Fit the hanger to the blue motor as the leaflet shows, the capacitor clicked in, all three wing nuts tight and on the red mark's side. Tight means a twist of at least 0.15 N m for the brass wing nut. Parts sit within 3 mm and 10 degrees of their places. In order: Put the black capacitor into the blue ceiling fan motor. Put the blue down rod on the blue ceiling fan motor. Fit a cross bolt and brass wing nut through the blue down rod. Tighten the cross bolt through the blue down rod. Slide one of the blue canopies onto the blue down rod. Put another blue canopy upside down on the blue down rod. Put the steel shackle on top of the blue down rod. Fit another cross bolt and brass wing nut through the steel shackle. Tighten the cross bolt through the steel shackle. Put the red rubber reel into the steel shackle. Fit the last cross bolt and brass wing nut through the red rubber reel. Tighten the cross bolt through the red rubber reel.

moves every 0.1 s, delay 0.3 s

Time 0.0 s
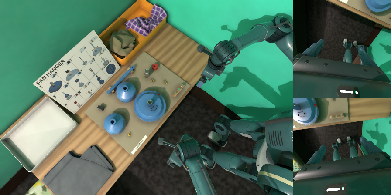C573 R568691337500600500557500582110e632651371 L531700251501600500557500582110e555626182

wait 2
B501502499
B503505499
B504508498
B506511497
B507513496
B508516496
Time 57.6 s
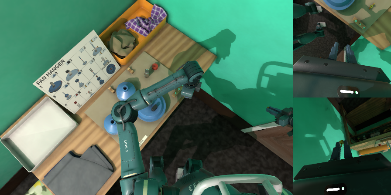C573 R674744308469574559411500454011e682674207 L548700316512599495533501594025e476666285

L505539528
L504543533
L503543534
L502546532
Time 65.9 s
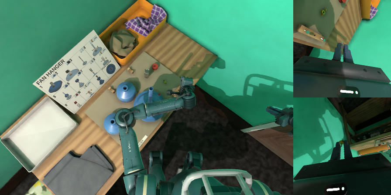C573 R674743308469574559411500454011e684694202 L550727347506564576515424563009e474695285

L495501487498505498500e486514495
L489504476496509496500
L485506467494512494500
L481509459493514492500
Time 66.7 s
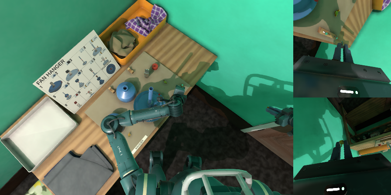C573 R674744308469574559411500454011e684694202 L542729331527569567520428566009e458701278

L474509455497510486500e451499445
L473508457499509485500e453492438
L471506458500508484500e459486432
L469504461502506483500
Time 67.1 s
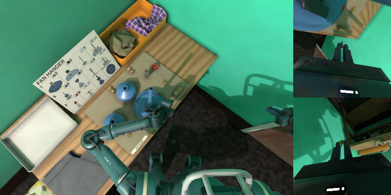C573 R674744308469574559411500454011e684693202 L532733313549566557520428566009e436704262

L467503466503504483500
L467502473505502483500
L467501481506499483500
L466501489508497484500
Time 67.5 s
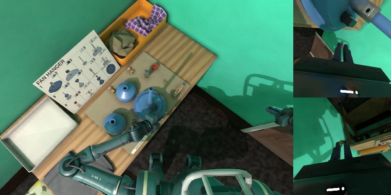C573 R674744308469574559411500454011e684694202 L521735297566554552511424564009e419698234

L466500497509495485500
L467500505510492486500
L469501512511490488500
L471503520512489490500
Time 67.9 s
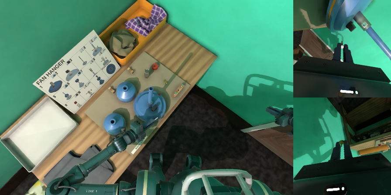C573 R674744308469574559411500454011e684694202 L505735289576529558489418556009e414686212

L475505526511489492500
L486505524507492495500
L498503519504496498500
L505500513
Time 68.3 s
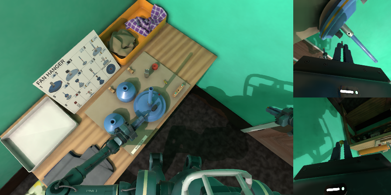C573 R674744308469574559411500454011e684694202 L493736295570506571468414539009e414686210

L507500510
L505500505
L503500502
hold
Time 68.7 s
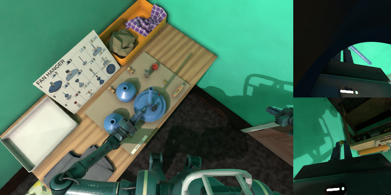C573 R674744308469574559411500454011e684694202 L491737302566500575463413533009e415691217

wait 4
R492500501499500502500
R482500503498499505500
R466499506496499509500
R455498508495499513500
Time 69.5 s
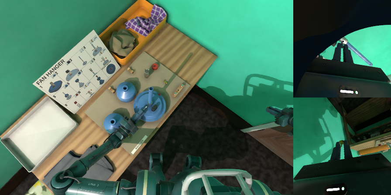C573 R674744308469574559411500454011e684694202 L493737303566500575463413533009e415692218

R446498510494499515500
R444498511493499515500
R442498512493498515500
R442498512492498515500
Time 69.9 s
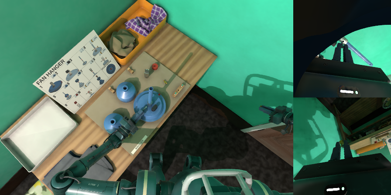C573 R661743311460573555412486454011e683697206 L493737303566500575463413533009e415692218

R443498511492499515500e491514528
R444498510492499514500
R443498511491499513500
R443498511490498513500
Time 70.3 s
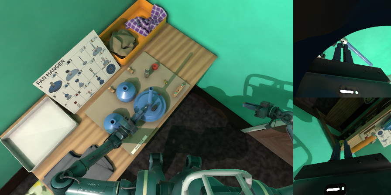C573 R637743316443567547419463455011e680704216 L493737303566500575463413533009e415692218

R443498510490498513500
R444498509491498513500
R444498510490498512500
R445497510490498512500
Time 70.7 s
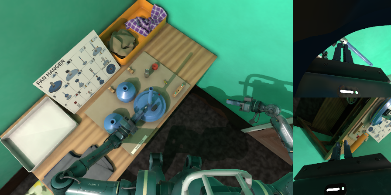C573 R613742321430560537429442460011e675710229 L493737303566500575463413533009e415692218

R443497509490498512500
R444498508489498511500
R444497507489497511500
R443497507489497511500
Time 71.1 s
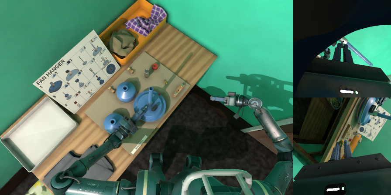C573 R590741325418551527442425467011e665717242 L493737303566500575463413533009e415692218

R444497506489497510500
R445497506488496510500
R444497505488495510500
R443497503488495510500
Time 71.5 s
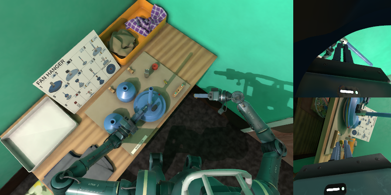C573 R566740328410541516457412478011e651722254 L493737303566500575463413533009e415692218

R444497501488495509500
R444497499488495509500
R444497496488494510500
R448497493488494509500
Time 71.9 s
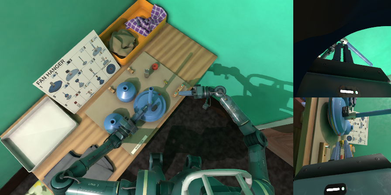C573 R545739330405530505469405490011e632725264 L493737303566500575463413533009e415692218

R458497489491495506500
R472498488495497503500
R484500489
R490501491499500501500
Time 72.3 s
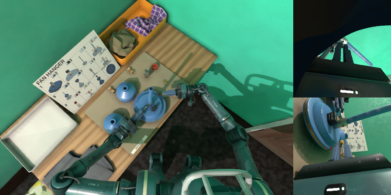C573 R519738329401514491485401508011e610725269 L493737303566500575463413533009e415692218

R495500494
R498500497
hold
hold
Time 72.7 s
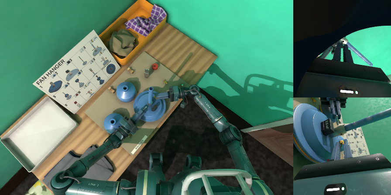C573 R510738324401511488488402512011e605726268 L493737303566500575463413533009e415692218

hold
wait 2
L503497502500499499500
L505495503501498499500
L505495503
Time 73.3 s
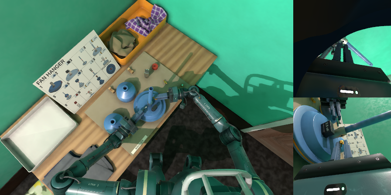C573 R509738324401511488488402512011e605727268 L493737303566500575463413533009e415692218

L503498503
hold
L501500501
hold
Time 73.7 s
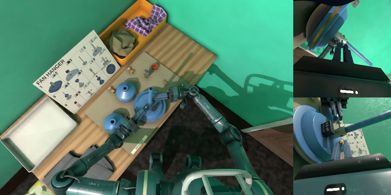C573 R510738324401511488488402512011e605727268 L494736304565499576462413532009e415693219

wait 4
L500500501500501500500
L501500503
L502499504500501500500
L503499503
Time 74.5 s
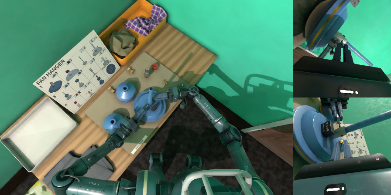C573 R510738324401511488488401512011e605727268 L495736305565499576462413532009e415693219

L503500503
L503500503
hold
hold
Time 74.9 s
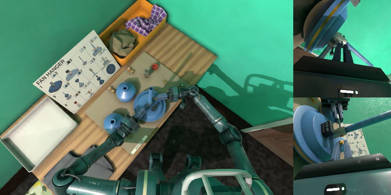C573 R510738324401511488488402512011e605727268 L495736306566499575462413532009e415694220

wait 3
L503500503
L506500506
L507500508
L506500507
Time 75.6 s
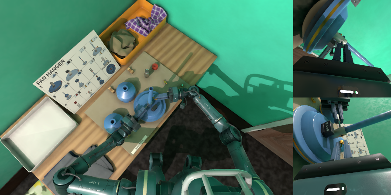C573 R510738324401511488488401512011e605727268 L496736307566499575462413532009e415694221

L505500506
L504500505
hold
L501500501
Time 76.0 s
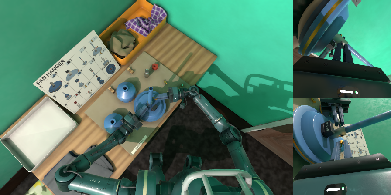C573 R510738324401511488488402512011e605727268 L499736309566499575462413532009e416696224

hold
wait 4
R497499500501500499500 L502500502
R494498500 L503499504
R494498499 L503499503
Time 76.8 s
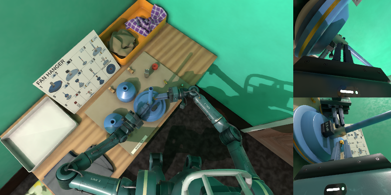C573 R510738324401511488488401512011e605727268 L500736311566499575462413532009e416697225

R497499499 L501500502
hold
R500500499 L500500500
hold
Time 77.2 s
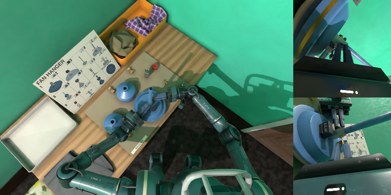C573 R508737323401512488487402511011e604726268 L501736312566499575462413532009e417698226

hold
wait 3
R499500499500499500500
R498500498
R497500497
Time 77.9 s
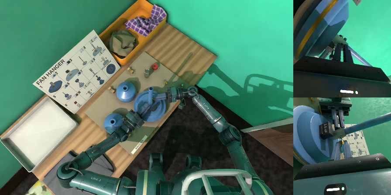C573 R508737323401512488487402511011e604726268 L501736312566499575462413532009e417698227

R498500497
R498500497
R498500497
hold
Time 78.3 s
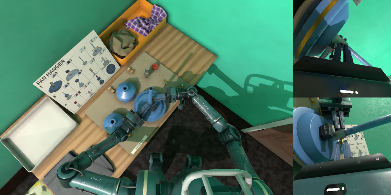C573 R507737322402512487487402511011e604726268 L501736312566499575462413532009e417698227

hold
L500500500514500516500
L500500500528500532500
L500500500535500540500
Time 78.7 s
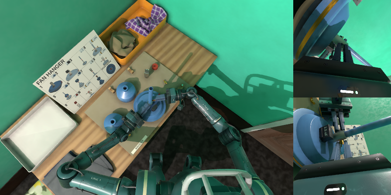C573 R506737321402512487487402511011e604727268 L501736312566499575462413532009e417698227

L500499501535500540500
R500500499 L500499501535500540500
L500499500536499540500
L500500500536499541500
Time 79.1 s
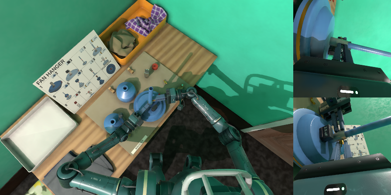C573 R506737321402512487487401511011e604727268 L501736312566499575497400501009e417698226

L500499501536499540500
L500499501536500540500
L500499501536500541500
R499501499 L500499500536499540500
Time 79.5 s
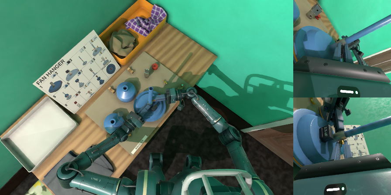C573 R506737321401512487487401511011e604727268 L501736312566500575556433451009e417698226

L500499500536499541500
L501499500535499540500
L501499501533500537500
L501499501522500524500
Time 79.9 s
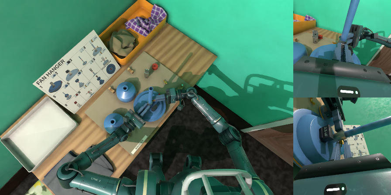C573 R506737321401511487487401511011e604727268 L501736312566499575575505434009e417699226

hold
hold
hold
R500501501
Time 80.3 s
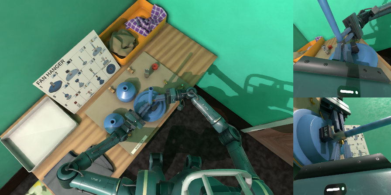C573 R506737321401511487487401511011e604727268 L501736312566500575561559447009e417699226

R501501502
R502500503
hold
R502501503
hold
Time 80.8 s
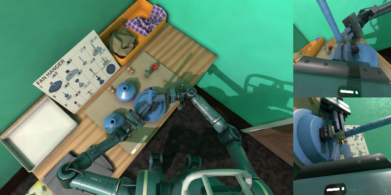C573 R506737321402511487487401511011e604727268 L501736312566500575561559447009e417699226

hold
L500499500500500500514
L500499500500500500509
L500500500
hold
